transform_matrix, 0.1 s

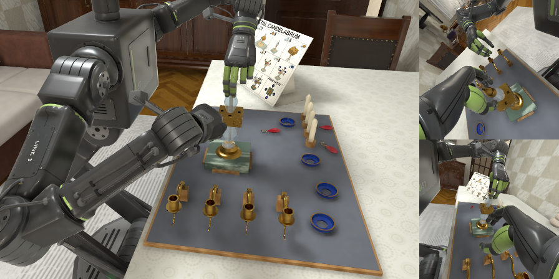R 279 -194 214, -21 48 -85, 47 81 34, 53, tips 15 13 124, 24 80 126, 6 81 125, -10 40 66, -21 39 60. L 344 4 251, 0 1 -100, 6 100 1, 42, tips 15 -19 124, 24 -76 126, 7 -76 125, -10 -41 66, -21 -39 60. Base. Camera 397 -819 616, -11 83 -54, 99 14 1
right matrix: -0.855 0.474 -0.211 0.279 0.330 0.810 0.484 -0.194 0.401 0.344 -0.849 0.214; gripper: 0.053; thumb: 0.015 0.013 0.124; index: 0.024 0.080 0.126; middle: 0.006 0.081 0.125; ring: -0.010 0.040 0.066; little: -0.021 0.039 0.060
left matrix: -0.998 0.063 0.002 0.344 0.063 0.998 0.006 0.004 -0.001 0.006 -1.000 0.251; gripper: 0.042; thumb: 0.015 -0.019 0.124; index: 0.024 -0.076 0.126; middle: 0.007 -0.076 0.125; ring: -0.010 -0.041 0.066; little: -0.021 -0.039 0.060
base: 0.000 0.000 0.000

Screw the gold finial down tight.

right matrix: -0.855 0.474 -0.211 0.279 0.330 0.811 0.484 -0.195 0.401 0.344 -0.849 0.220; thumb: 0.015 0.012 0.124; middle: 0.006 0.080 0.125; ring: -0.010 0.040 0.065
left matrix: -0.952 -0.306 0.000 0.344 -0.306 0.952 0.004 0.004 -0.001 0.004 -1.000 0.258; gripper: 0.043; thumb: 0.015 -0.018 0.125
